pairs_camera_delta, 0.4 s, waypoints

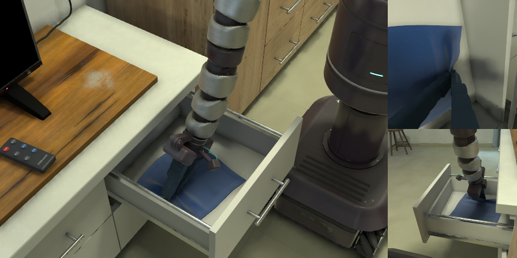R -70 177 1451, -37 80 48, -58 20 -79, 2. Camera 1520, -1 -67 -74

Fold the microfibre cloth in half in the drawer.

position x=+27 y=-42 z=+1 rotation rx=-5.1 ry=-4.4 rz=+2.4 grip=-2
